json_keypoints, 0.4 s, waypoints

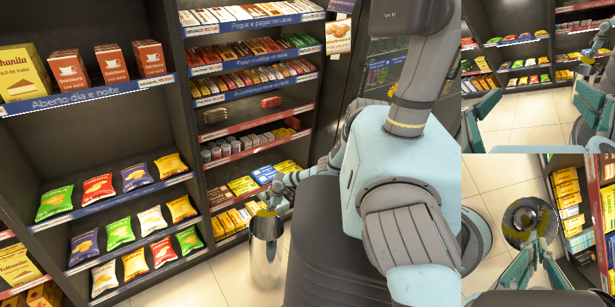R 332 -406 625, 22 -14 -97, 43 -88 22, 0. L 268 300 826, 68 -68 -29, -73 -67 -13, 120. Camera 190 484 1560, 29 -78 -55, -95 -31 -6
{"right": {"points": [306.4, -389.1, 740.5, 328.0, -396.7, 622.3, 336.7, -414.6, 626.8]}, "left": {"points": [187.1, 380.8, 861.1, 217.3, 252.7, 816.6, 319.3, 346.9, 834.8]}}

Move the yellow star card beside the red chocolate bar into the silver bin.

{"right": {"points": [306.4, -389.3, 731.8, 328.0, -397.1, 613.6, 336.5, -414.7, 618.0]}, "left": {"points": [187.1, 380.8, 852.5, 217.2, 252.7, 808.0, 319.2, 346.9, 826.2]}}
